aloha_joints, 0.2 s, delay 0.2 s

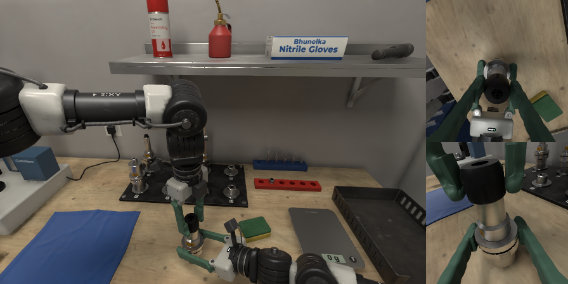R joints 79 28 -86 102 -3 -17 -122, 584 99 958, 44 84 -31, 88 -47 0, 59. L joints 131 12 -101 86 -83 15 42, 580 91 1049, 0 0 -100, 85 -52 0, 42. Torso joints 471. Camera 203 6 1493, 88 6 -46, 7 -100 0
[2.282, 0.203, -1.765, 1.501, -1.444, 0.257, 0.739, 0.34, 1.380, 0.485, -1.504, 1.773, -0.047, -0.288, -2.125, 0.48, 0.471]

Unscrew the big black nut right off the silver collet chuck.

[2.272, 0.205, -1.788, 1.506, -1.421, 0.256, 1.489, 0.26, 1.363, 0.481, -1.514, 1.756, -0.030, -0.274, -2.136, 0.40, 0.477]
